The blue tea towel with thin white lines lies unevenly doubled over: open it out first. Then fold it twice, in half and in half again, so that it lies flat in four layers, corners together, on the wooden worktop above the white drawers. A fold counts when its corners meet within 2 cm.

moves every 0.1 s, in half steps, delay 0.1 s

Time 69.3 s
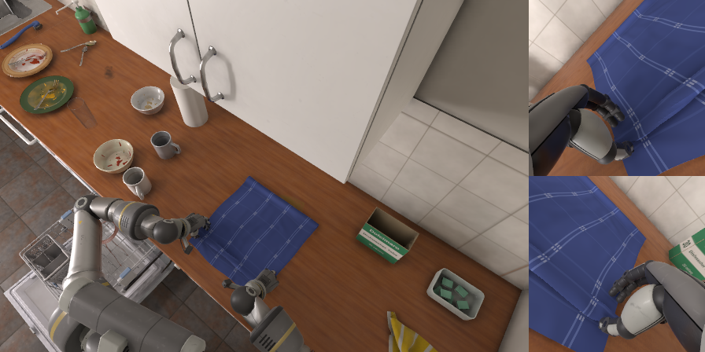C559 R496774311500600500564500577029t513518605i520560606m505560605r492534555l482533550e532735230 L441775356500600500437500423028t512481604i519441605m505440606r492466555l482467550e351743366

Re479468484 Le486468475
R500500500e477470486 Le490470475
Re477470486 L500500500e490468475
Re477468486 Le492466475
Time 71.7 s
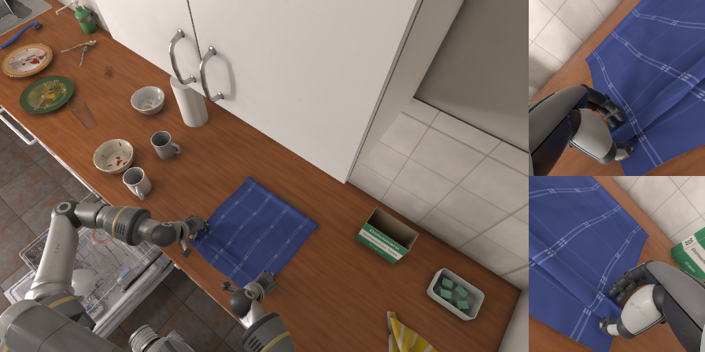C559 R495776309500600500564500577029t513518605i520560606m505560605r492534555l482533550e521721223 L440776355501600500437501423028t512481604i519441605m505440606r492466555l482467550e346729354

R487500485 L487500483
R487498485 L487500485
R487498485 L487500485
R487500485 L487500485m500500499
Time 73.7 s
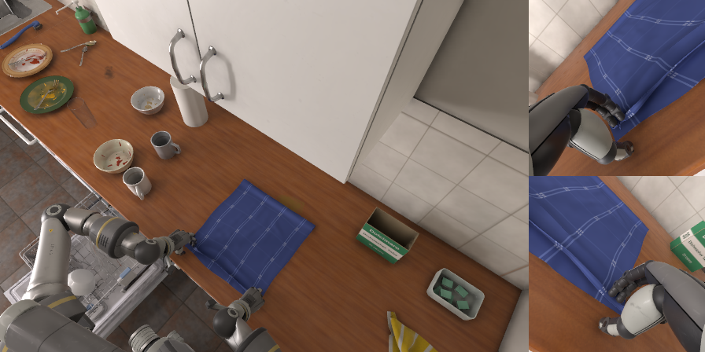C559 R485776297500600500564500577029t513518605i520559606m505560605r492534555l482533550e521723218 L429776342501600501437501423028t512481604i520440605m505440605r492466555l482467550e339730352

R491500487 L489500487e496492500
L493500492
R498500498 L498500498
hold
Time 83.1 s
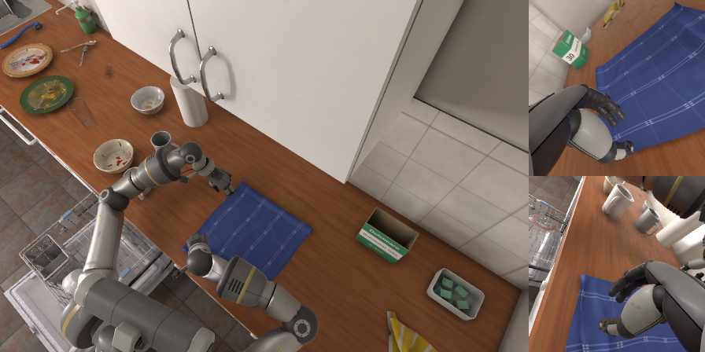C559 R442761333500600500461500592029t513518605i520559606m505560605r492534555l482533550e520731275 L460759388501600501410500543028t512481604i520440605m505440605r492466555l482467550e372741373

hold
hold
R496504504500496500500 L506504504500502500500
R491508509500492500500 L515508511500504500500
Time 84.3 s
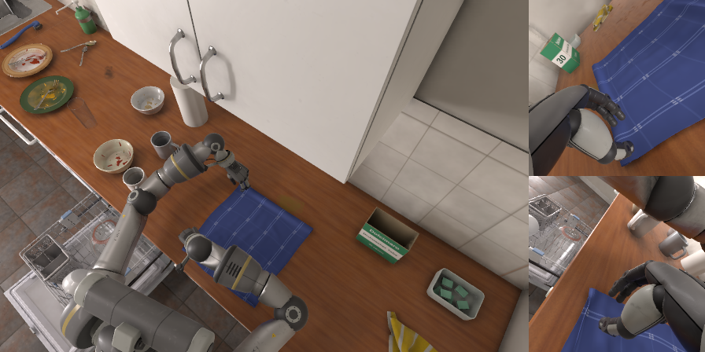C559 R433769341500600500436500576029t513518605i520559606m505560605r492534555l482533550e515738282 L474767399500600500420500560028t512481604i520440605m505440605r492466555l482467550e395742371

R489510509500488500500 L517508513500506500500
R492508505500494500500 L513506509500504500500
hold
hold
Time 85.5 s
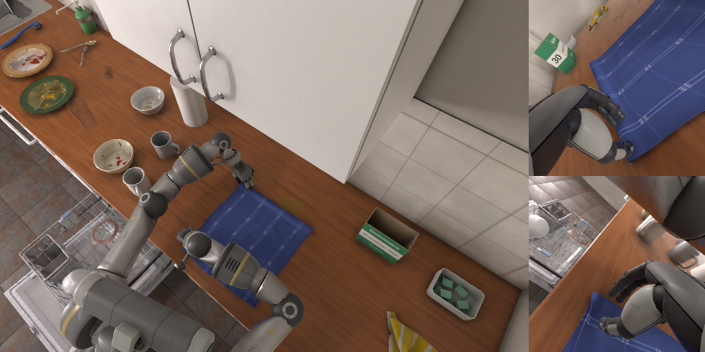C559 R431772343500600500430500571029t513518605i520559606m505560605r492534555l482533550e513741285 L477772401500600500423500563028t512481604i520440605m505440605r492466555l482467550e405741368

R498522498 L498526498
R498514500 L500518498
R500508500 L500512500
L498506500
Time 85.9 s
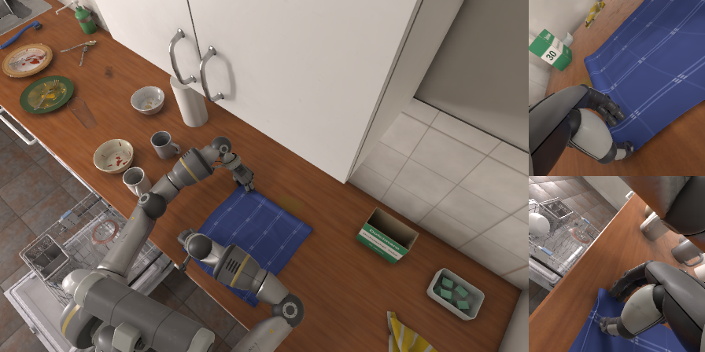C559 R431776343500600500430500571029t513518605i520559606m505560605r492534555l482533550e513744285 L477776401500600500423500563028t512481604i520440605m505440605r492466555l482467550e403745369

hold
R500502500
Ri500501500
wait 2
R500504500 L500504500
Rt500501500 L500506500t501501501m500500501
Ri500501500 L500508502
hold
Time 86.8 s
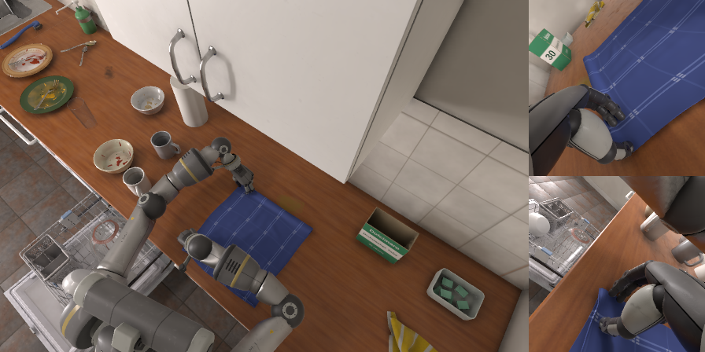C559 R431777343500600500430500571029t513519605i520559605m505560605r492534555l482533550e513744285 L477777401500600500423500563028t512481604i520441605m505440605r492466555l482467550e403745369

Li499500500
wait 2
Rt500504500i500497500m500497500 Lt500496500i500503500m500504500
R500506502t500506500i500495500m500495500 Lt500494500i500504500m500505500
Lm500505500
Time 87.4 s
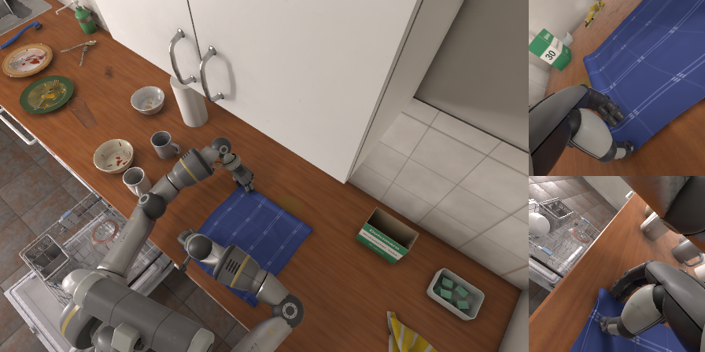C559 R431777343500600500430500571028t513519605i520559605m505559605r492534555l482533550e513744285 L477777401500600501423500563027t512480605i519441605m505441605r492466555l482467550e403745369

R502504500t500506500i500495500m500495500 L500506500t500494500i500504500m500505500
Rt500506499i500495500m500495500 Lt500494500i500504500m500505500
Rt500506499i500495500 L500508502t501494500i500504501m500505500
R500506502t500506500i500495500m500495500 Lt501493499i500504500m500506499
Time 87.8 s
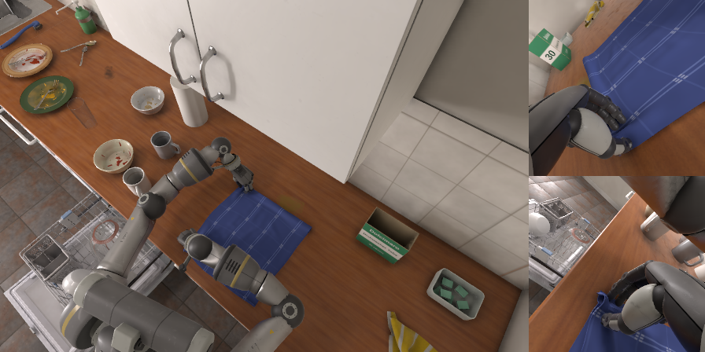C559 R431777343500600500430500571016t512525605i520553605m505553605r492534555l482533550e513744285 L477777401500600501422499563017t512476605i520446605m505447606r492466555l482467550e403745369

Rt500504500i500495500m500495500 Lt501493499i500505500m500506500
Rt500504500i500495500 L502506500t500493500i500507500m500505500
Rt500506500i500495500m500495500 Li500506500m500505500
Ri500494500m500495500 L500508502t500493499i500507499m500506499
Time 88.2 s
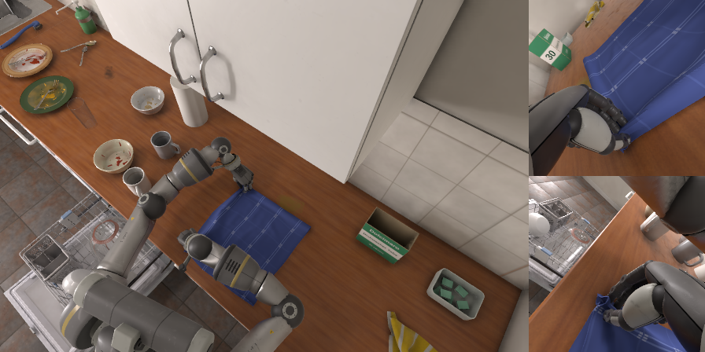C559 R431777343500600500430500571007t512529605i520548605m505549605r492534555l482533550e513744285 L477777401500600501423500563007t513471605i520450606m505452606r492466555l482467550e403745369

Rt500507499i500494499m500495500 Lt500492499i500508499m500506500
Rt501502499i500493498m500494500 Lt500493499m500506500
Rt501502499i499494498m500494499 Lt500496499i500506499m500502500
Rm500496499 Lt500490497i498504499m500504498
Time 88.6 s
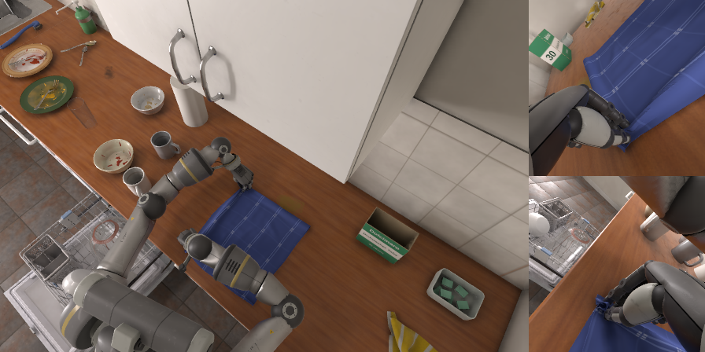C559 R431776343500600500430500571000t512531605i521543606m505544606r492534555l482533550e513744285 L477776401500600501423500563000t513469606i521456606m505457607r492466555l482467550e403745369

R502506500t502511497i498497499m500498498 Lt500483495i497507498m499507496r500500498l500500499
Rt502516495i498495498m499496497r500500498l500500498 Lt501478493i497508497m499510495l500500498
Rt503521493i497493497m499493496l501500498 Lt501477492i497509496r500500497
Rr500500497 Li497510496l501500498
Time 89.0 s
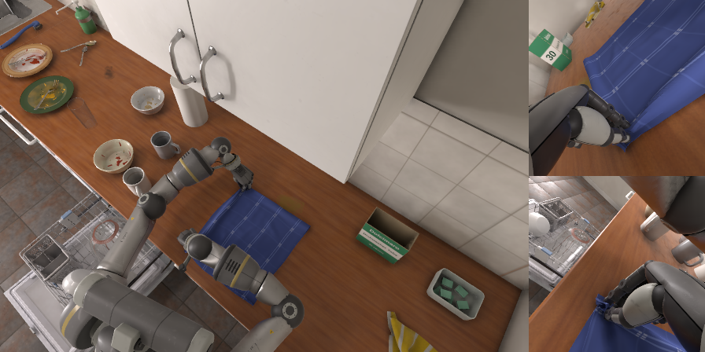C559 R431777343500600500430500571000t511531605i521543606m505543605r492534554l482533549e513744285 L477776401500600501423500563000t513468606i521456606m506457606r492466554l482467549e403745369

Rt503519493l501500498 Lt501478492r500500498l501500498
Rr500500498 Lr500500498
Rr500500498l500500498 Lr500500498l500500498
Rr500500498l500500498 Lr500500498l500500498
R498500504r500500498 L496502504498500500500r500500498
R493488509r500500498l500500498 L491490511496498498500r500500498l500499498
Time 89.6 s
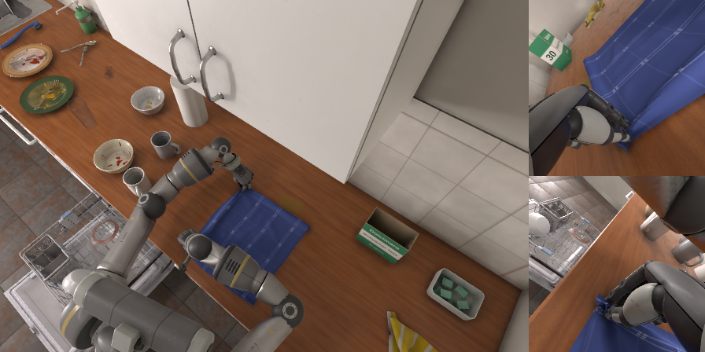C559 R431776343500600500429500571000t511531605i520543606m505543606r492534551l483533546e513744285 L477776401500600501423500563000t514467606i521456606m507457607r492466550l483467545e403745369

R481478519r500500498l500501498 L481480519496494494500r500499498
R470472528r500501498 L468472528493492490500
R462476535502500502500 L460478535491492491500l500499499
R461486539504500504500l500501499 L459488541491492491500r499499499
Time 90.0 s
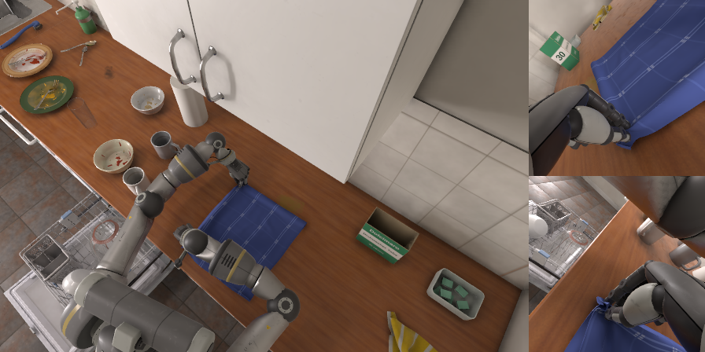C559 R427772347500600500430500571000t511531605i520543606m505543606r492534548l482534544e509741289 L473772405504600497420505560000t514468606i521456606m507457607r492466548l482466544e400744370

R464494535504500506500r499501499 L463494537493494490500
R472496526504500504500 L470498528496498494500
R483498517l500501500 L481500517498500496500r500499499
R495502508502502502500r500501499
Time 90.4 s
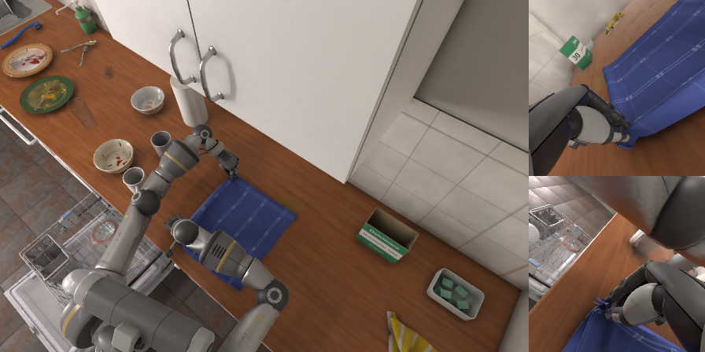C559 R419770354497600503430496571000t511531605i520543606m505543606r491535547l482535543e502741295 L465770413511599492418513556000t514468606i521456606m507457607r491465547l482465543e398743370

R498502502
hold
Rr500501500
hold
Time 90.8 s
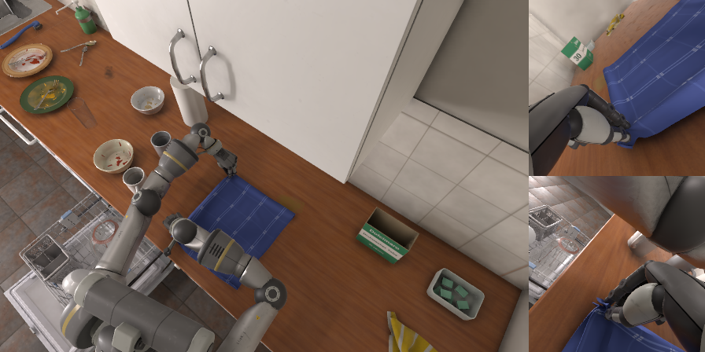C559 R418770355497600504430495571000t511531605i520543606m505543606r491536547l482535543e501741295 L464770414512599492419514556000t514468606i521457606m507457606r492464547l482465543e399743370

R500502500 L500502500
hold
hold
hold
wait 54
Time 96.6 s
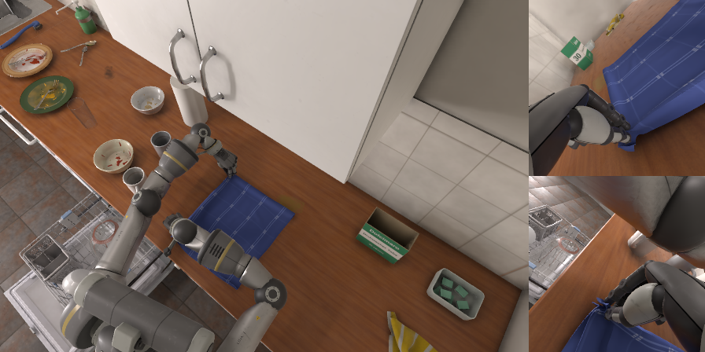C559 R418770355496600504430495571000t511531605i520543606m505543606r492536547l482535543e501741295 L464770413512599492419514556000t513468606i520458606m507459606r492464547l482465543e399743370

hold
hold
hold
hold
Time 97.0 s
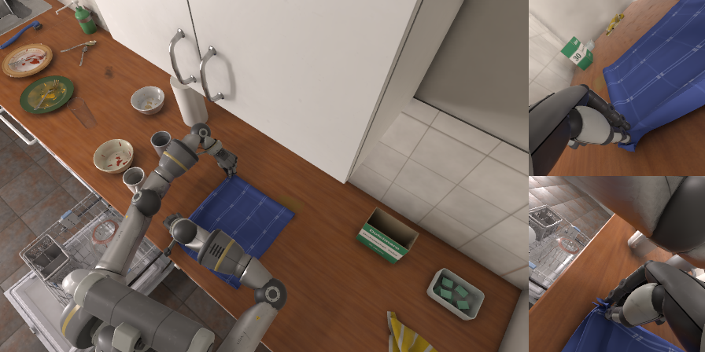C559 R418770355496600504430495571000t511531605i520543606m505543606r492536547l482535543e501741295 L464770413512599492419514556000t513468606i520458606m507459606r492464547l482465543e399743370

hold
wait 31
R506486496 L506486496500500502500
R511472489 L513470491502500502500
R521456482 L523454482502500504500
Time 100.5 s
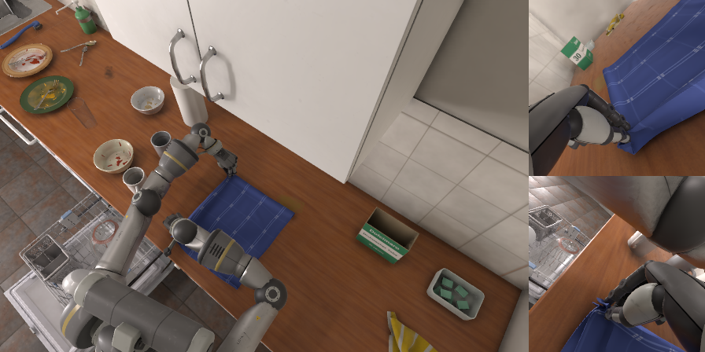C559 R419769355496600503430495571000t511531605i520543606m505543606r492536547l482535543e502741295 L465769413511599492419514556000t513468606i520458605m507459606r492464547l482465543e399742370

R530448478 L528448478502500504500
R538450473500502500500 L536448473504502504500
R542454469500506500500 L540454471502502504500
R544458467498506500500 L546460469502502504500
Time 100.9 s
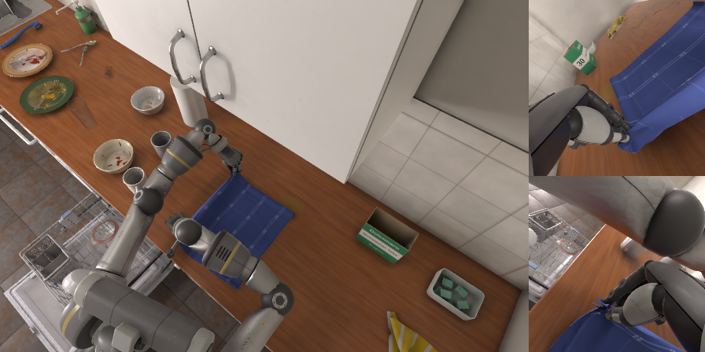C559 R425759350497600504431495572000t511531605i520543606m505543606r492536547l482535543e507736290 L471759409509599494419510557000t513468606i520458605m507459606r492464547l482465543e403736368

R548464466498508500500 L548464466504502504500
R552474464500510502500 L551476462504504506500
R553486460502510502500 L555486460502504506500
R555494458502508502500 L557494458502504506500
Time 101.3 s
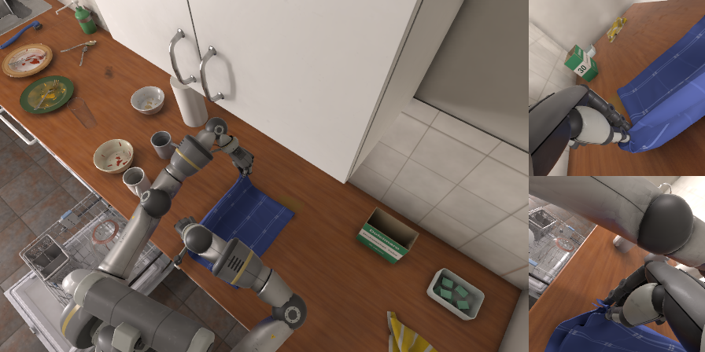C559 R435751342496600504435494576000t511531605i520543606m505543606r492536547l482535543e515733282 L481751401505600496420506559000t513468606i520458605m507459606r492464547l482465543e413730364

R555502460502508502500e544504441 L555500460504502506500
R553514462502508500500 L553512462504502504500e534496477
R551524462500508500500 L552524464504502504500
R550532464500508502500 L548532466502502502500
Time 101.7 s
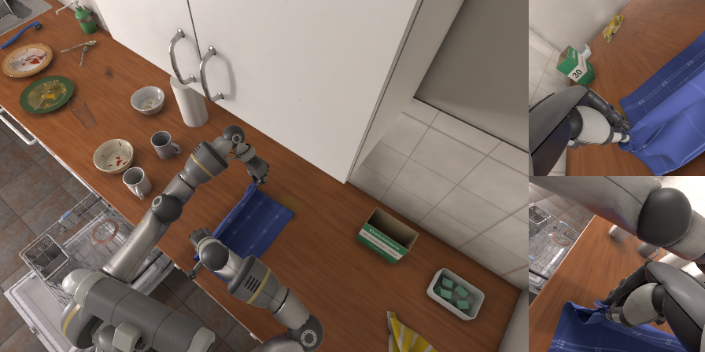C559 R446751334495600506440492580000t511531605i520543606m505543606r492536547l482535543e524734269 L492751393501600499421502561000t513468606i520458605m507459606r492464547l482465543e423728358

R546540467502508502500 L546542469500504500500
R542546471502508502500 L542546473
R536546473502508502500 L536546473
R528540478500506500500 L528540478
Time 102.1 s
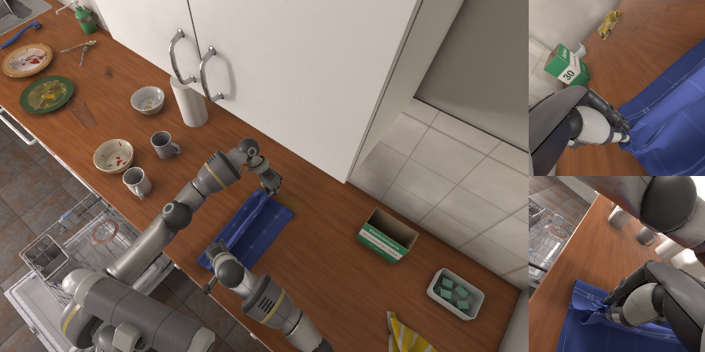C559 R458760326494600508446490584000t511532605i520543606m505543606r492536547l482535543e531742255 L504760385500600500422500563000t513468606i520458605m507459606r492464547l482465543e430732353

R521532480500504500500 L523534482500502500500
R515524487 L515524487
R509516491 L509516491
R504508498 L504508498
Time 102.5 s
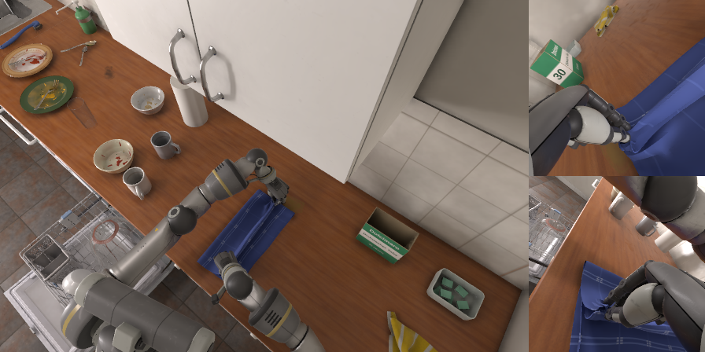C559 R463767322494599509449489585000t511532605i520543606m505544606r492536547l482535543e533747247 L509768381500600500423500563000t513468606i520458605m507459606r492464547l482465543e432736352

hold
hold
hold
R502502498502502500500 L506502496
R506504496504502502500 L511504489
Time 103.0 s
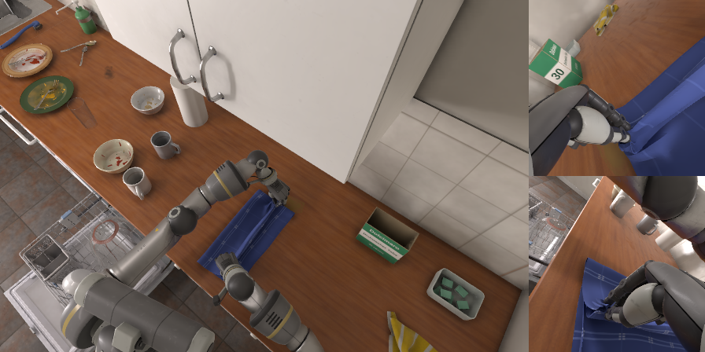C559 R464768321494599509449490585000t511532605i520543606m505544606r492536547l482535543e534747245 L509769380500600500423500563000t513468606i520458605m507459606r492464547l482465543e432736352

R508504493506502504500 L515504487
R506504494506502504500 L515504489
R506504494504502504500 L513502487
R506504496504502502500 L513502487
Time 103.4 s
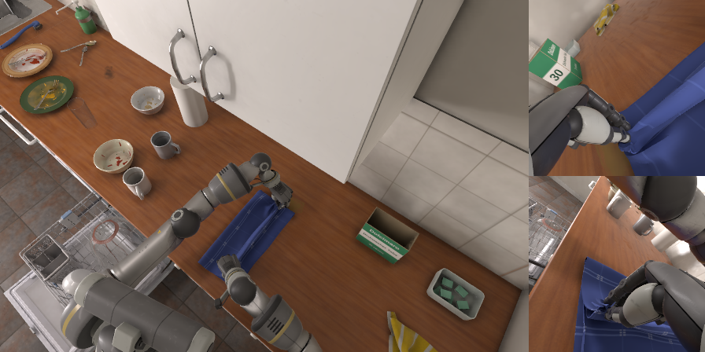C559 R465769320493599513450485586000t511532605i520543606m505544606r492536547l482535543e534749242 L512770378500600500423500563000t513468606i520458605m507459606r492464547l482465543e435736349

R504502498
hold
hold
hold
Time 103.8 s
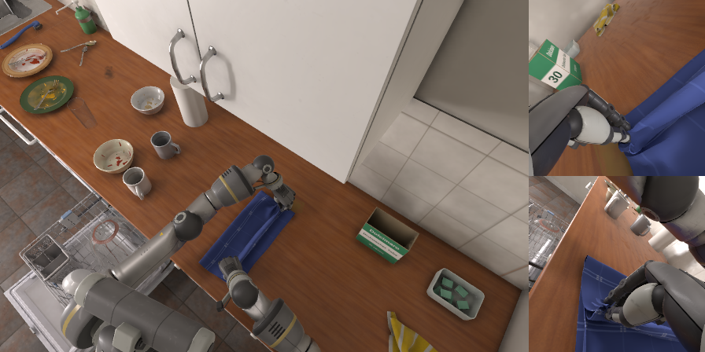C559 R466770320492599515451483586000t511532605i520543606m505544606r492536547l482535543e535750239 L514770376500600500423500563000t513468606i520458605m507459606r492464547l482465543e437736347

hold
L500500500
Rt503512495i499497498m500497497r500500501l500500501 Lt501485495i499503499m498502498r500500501l500500501
Rt502499499i500507500m500507499r500499502l500499502 Lt500500498i500490501m499492499r500502505l501501505
Rt502490499i500513500m500513499r500498507l501498506 Lt499510498i500486500m500485500l500501504
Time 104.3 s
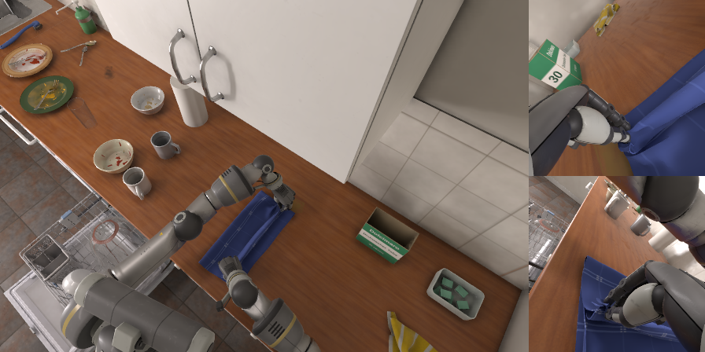C559 R466770320492599515451483586000t511532605i520544606m505544605r492536547l482535543e535750239 L514770376500600500423500563000t513468606i520457606m506458605r492464547l482465543e437736347

Rt501488500i500515500m500513500r500499504l500498504 Lt499512498i500485499m499484500r500502507l500501506
Ri500510499 Lt499512499i499490499
Ri500504499r500500502l500500501 Lt500506500i500496500m499496500l501501502
Rt500499500m500501500l501500501 Lt500502500l500500501
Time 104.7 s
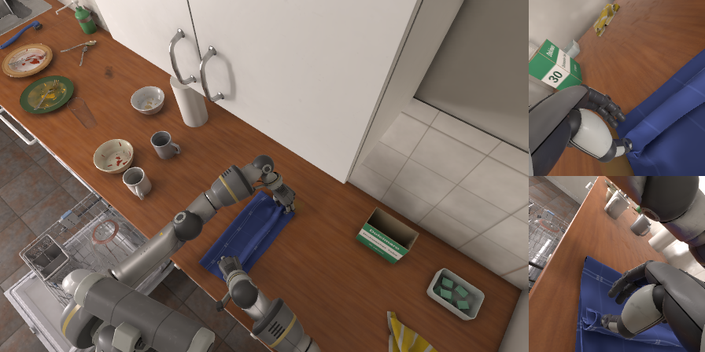C559 R466770320492599515451483586024t512521604i520558605m505558605r492535552l481533548e535750239 L514770376500600500423500563024t512478604i520442605m505442605r492467555l482467550e437736347

Ri500499500
Rr500500501l500500501
Rr500500501l500500501 L502500498
R502500498498502500500l500500501 L506500496500498498500
R506502496498504498500r500499501 L510502493498496496500
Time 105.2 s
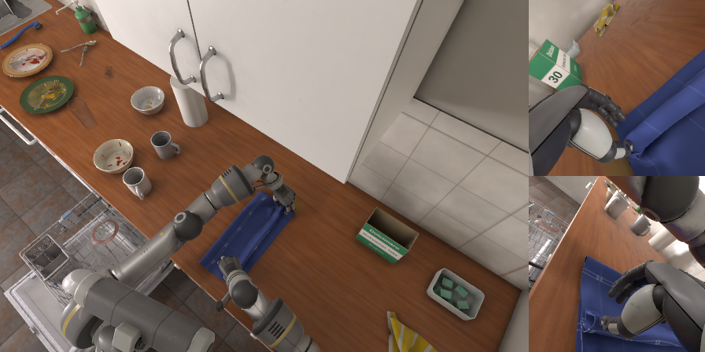C559 R466770320492599515451483586024t513521604i520557605m505558605r492535555l482533549e535750239 L514770376500600500423500563025t512479604i520442606m505442605r492467555l482467550e437736347

R510502493496506496500 L510504493496494494500
R513502489492506497500 L513502489496492494500
R515502487492504497500 L515502487495490492500
R519502485492504497500 L517502485495490492500
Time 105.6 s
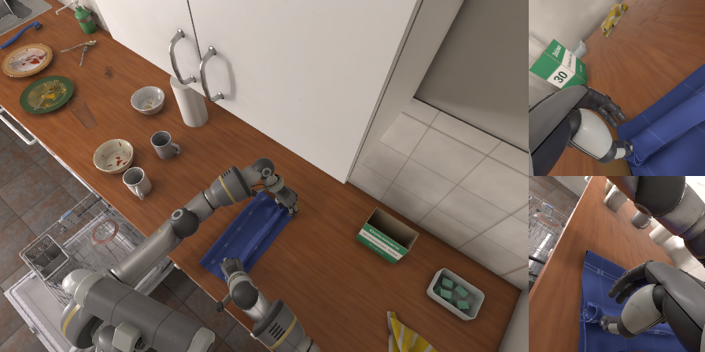C559 R468770318495599511455488588024t513521604i520557605m505558605r492534555l482533550e535749238 L517770374504600497419505559025t512479604i520442606m505442605r492467555l482467550e434739351

R517502487492504497500 L517504485493492492500
R515500489492504497500 L517500487493492492500
R509500491 L510500493
L502500498500498498500e494496506
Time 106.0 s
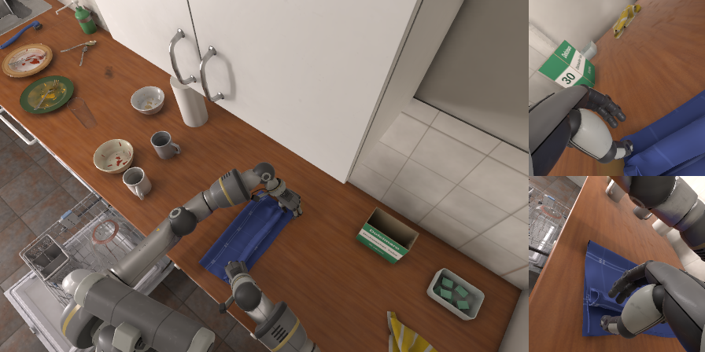C559 R472771315497600505457494590024t513521604i520557605m505558605r492534555l482533550e535747236 L521771371510599494416512553025t512479604i520442606m505442605r492467555l482467550e431743353

hold
hold
R494496504496498496500t500497500i500503500m500502500 L486496497t500502500i500498500m500498500
R488492507492496495500t500494500i500506500m500506500 L469490494500502500500t500505500i500495500m500495500
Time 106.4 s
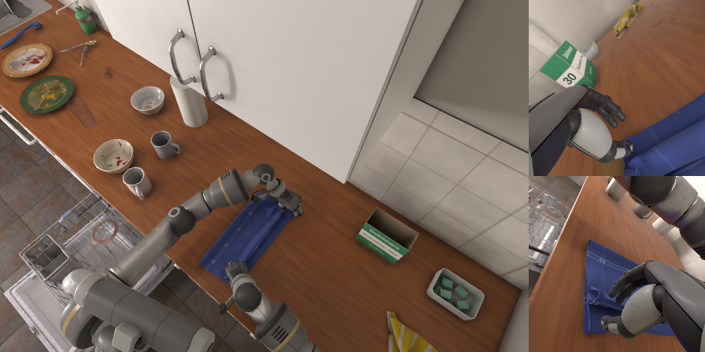C559 R472771314498600504457495590025t513521604i520557605m505558605r492534555l482533550e535747235 L521770370510599494416512553025t512480604i520442606m505442605r492467555l482467550e430742354

R481492509489494493500m500505500e495476540 L456492495i500495500m500494500
R480496507485494493500 L453496489498502500500
R477502512483492491500 L453504489498502500500
R477510514483492491500 L457512489
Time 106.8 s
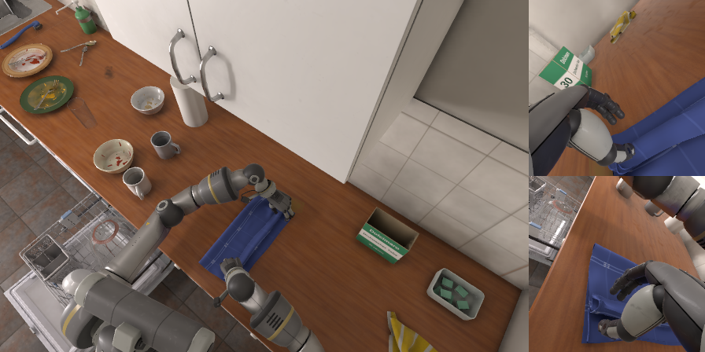C559 R469769316502600496453504588035t512516604i520563605m505563605r492534555l482533550e534743244 L512769369510599494417512554034t512484604i520437606m505437605r492467555l482467550e418746362

R485520509490494495500 L471522492
R494524504496496496500 L488526495
R498522500 L498522496
R498514500 L500516500
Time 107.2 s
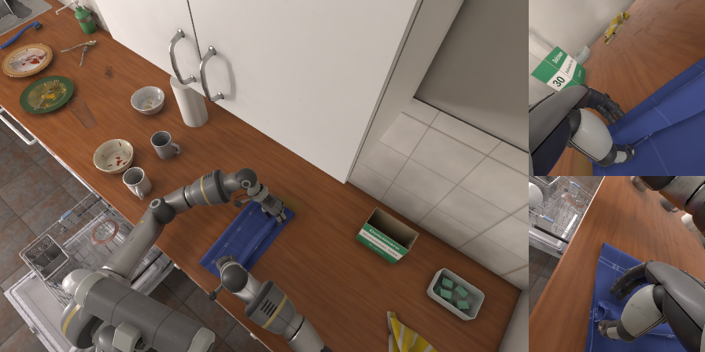C559 R465774318508599488450514585036t512515604i520563605m505563605r492534555l482533550e532743252 L506774367510599493417512554035t512484604i520437606m505436605r492467555l482467550e410750366

R500506500
L500502500
hold
hold
R506500496500502500500 L506500496
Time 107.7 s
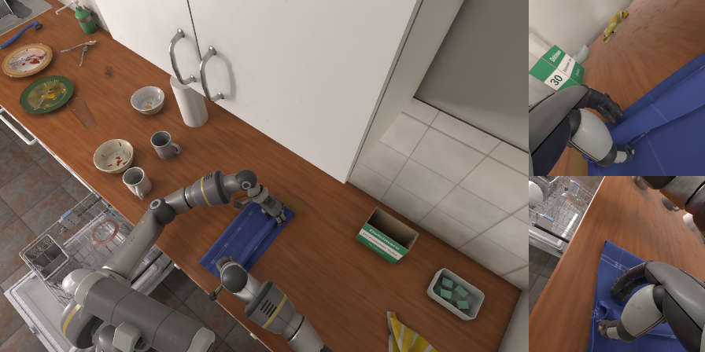C559 R465775318508599488450514585036t512515604i520563605m505563605r492534555l482533550e532744252 L506775367510599493417512554035t512484604i520437606m505436605r492467555l482467550e410751366

R509500489 L511500491
R511500487500502502500 L513500489
R511500489 L511500489
R513500491500502500500 L511500491
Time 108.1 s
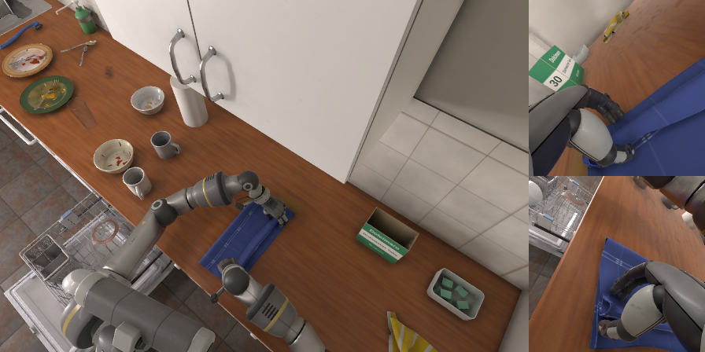C559 R467775316507599488451514586036t512515604i520563605m505563605r492534555l482533550e533744250 L508775365510599493417512554035t512484604i520437606m505436605r492467555l482467550e412751365

R513500489 L513500491
R511500489500502500500 L513500489e510490495
R511500489 L511500489
R511500489500502500500 L511498489
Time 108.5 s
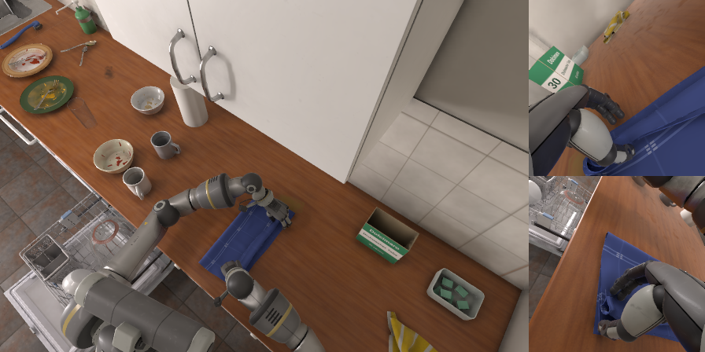C559 R470775314507599488452514586036t512515604i520563605m505563605r492534555l482533550e534744245 L510775363510599493417512554035t512484604i520437606m505436605r492467555l482467550e414750364

R511502489 L511502491
R508500493 L508500495502502500500
R502500498
L500500498500500500500
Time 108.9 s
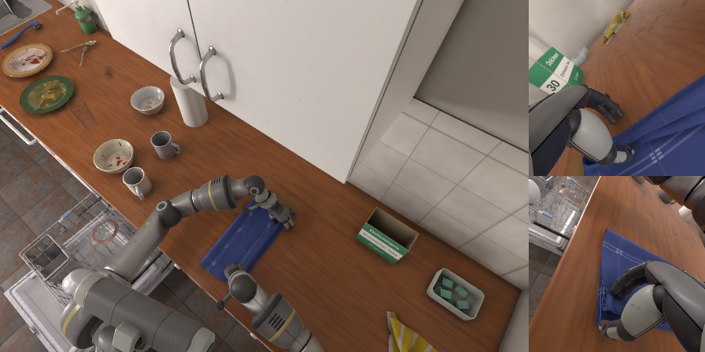C559 R472775311507599488453514587036t512515604i520563605m505564605r492534555l482533550e534745242 L513775361510599493417512555035t512484604i520437606m505436605r492467555l482467550e416750363

hold
hold
hold
R504500496500502500500 L506498496
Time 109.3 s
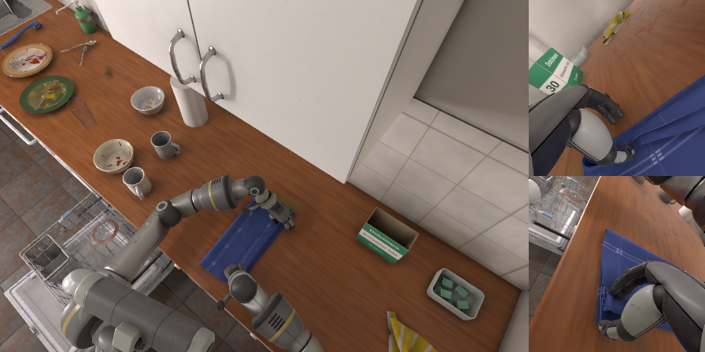C559 R472775311507599488453514587036t512515604i520563605m505564605r492534555l482533550e534745242 L513775361510599493417512555035t512484604i520437606m505436605r492467555l482467550e416750363

R509500491498504500500 L512500493500498500500
R513500489498504500500 L513500489
R511500491500504500500 L511500491500496500500
R509500491 L513500491
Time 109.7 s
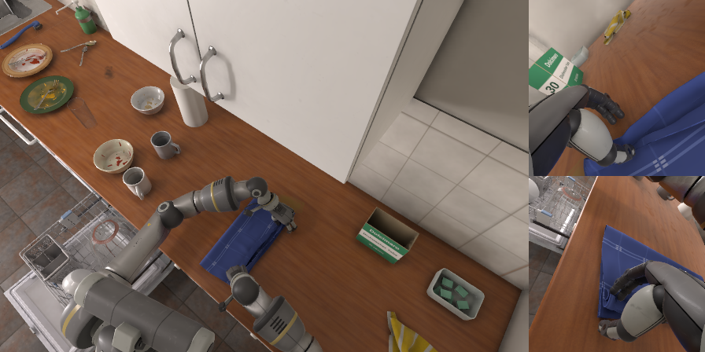C559 R473775310506599487454514588036t512515604i520563605m505564605r492534555l482533550e535745240 L514775360510599494417512554035t512484604i520437606m505436605r492467555l482467550e417750362

R511500489500504500500 L513500489500498500500
R511500489500504502500 L513500489500498500500
R509500491500504502500 L511500491
R506500496500502500500 L508500495498498500500
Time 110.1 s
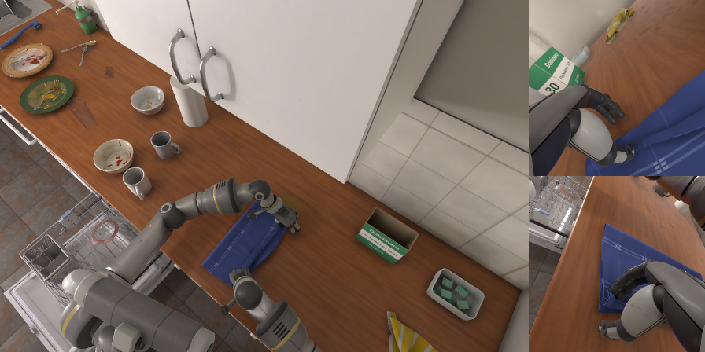C559 R476775307505599487457514589036t512515604i520563605m505564605r492534555l482533550e535745236 L518775357510599494416512552035t512485604i520437606m505436605r492467555l482467550e420749361

hold
R500500500 L500500500500500500500
hold
hold
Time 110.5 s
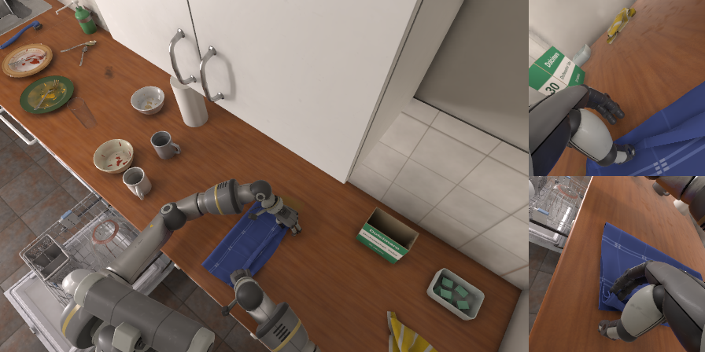C559 R476775307505599487458514590036t512515604i520563605m505564605r492534555l482533550e535745234 L518775357510599493415512552036t512485604i520437606m505436605r492467555l482467550e420749361

hold
hold
hold
R502496498 L502496498
R502492498 L502492498
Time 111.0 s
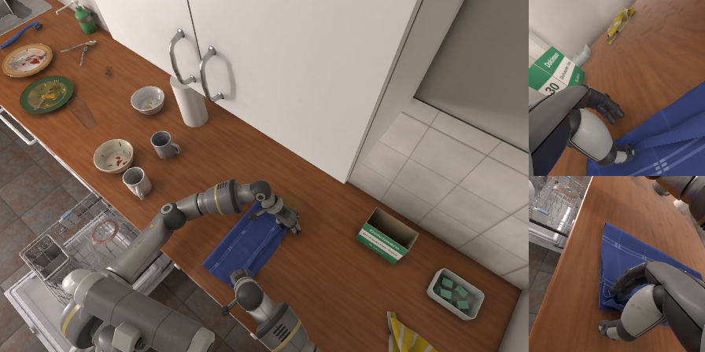C559 R476775307505599487458514590036t512515604i520563605m505564605r492534555l482533550e535745234 L518775357510599493415512552036t512485604i520437606m505436605r492467555l482467550e420749361

R500484500 L500484500
R496476502e500480506 L496476502
R492472507 L492472507
R491474509 L489476509
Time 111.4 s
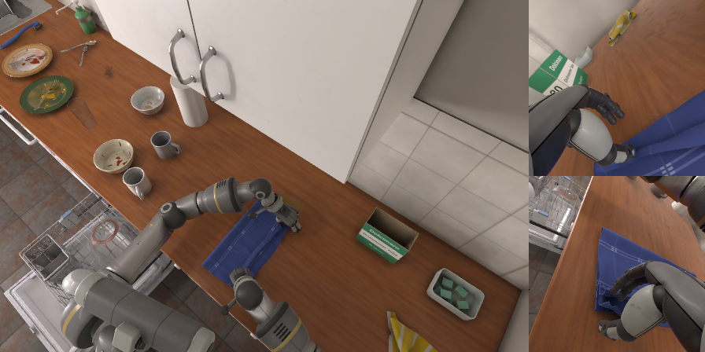C559 R476771307505599487458514590036t512515604i520563605m505564605r492534555l482533550e535743235 L518771357510599493415512552035t512485604i520437606m505436605r492467555l482467550e421748361

R492486507 L492486507
R496496502
hold
hold
